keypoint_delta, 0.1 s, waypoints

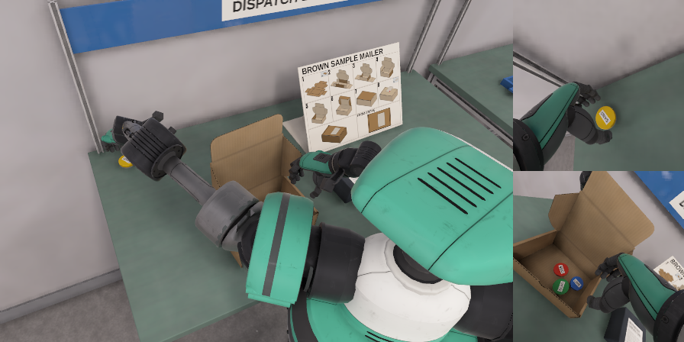R 177 780 654, -7 100 5, -72 -8 69, 47, tips 15 16 124, 21 78 126, 4 78 125, -13 78 122, -28 80 109. L -351 914 870, 0 100 0, 66 0 -75, 68, tips 15 -5 124, 21 -88 125, 4 -89 125, -13 -89 122, -27 -89 109. Base. Camera 1834, 5 74 67, 100 -7 0

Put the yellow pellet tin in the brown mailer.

R501501500502500497497499505t500500500i500500500m500500500r500500500l500500500 L498499501500502498494499505t500500500i500499500m500500500r500500500l500497499 B500500500
